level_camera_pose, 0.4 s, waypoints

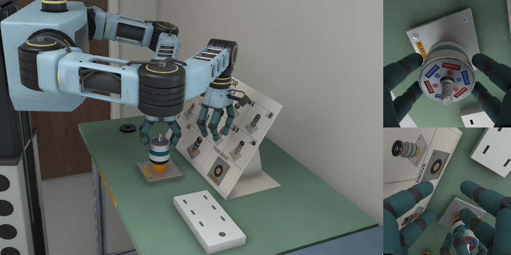R 92 500 1056, 0 100 0, -60 0 -80, 28, tips 19 -22 131, 19 22 131, -19 22 131, -19 -21 131. L -63 578 1118, -1 100 0, 100 1 10, 51, tips 19 34 131, 19 -33 131, -19 -34 131, -19 35 131. Base. Camera 677, 2 42 91, 100 -5 0
R523625514500600500440500420028t500500500i500500500m500500500r500500500 L484645529499600500600501510051t500500500i500500500m500500500r500500500 B500500500

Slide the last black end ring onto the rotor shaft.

Rt500499500i500501500 L484645529499600500600501510066t500507500i500492500m500493500r500506500 B500499500
